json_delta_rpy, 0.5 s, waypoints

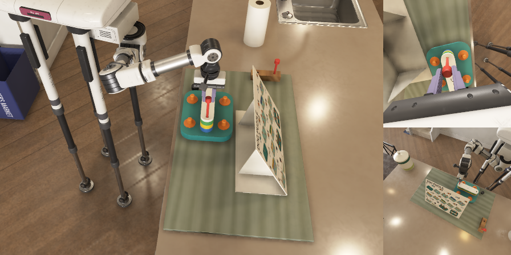R 654 -210 223, 0 0 -100, -97 -24 0, 23. Base. Camera 907 -1192 1226, -20 62 -76, 95 32 1

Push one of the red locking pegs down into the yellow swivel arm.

{"arm": {"position": {"x": -0.1, "y": 0.1, "z": -12.8}, "rotation": {"roll": 0.1, "pitch": -0.2, "yaw": 0.0}, "grip": 0.17}, "base": {"forward": 0.1, "left": 0.4, "turn_left": 0.0}}
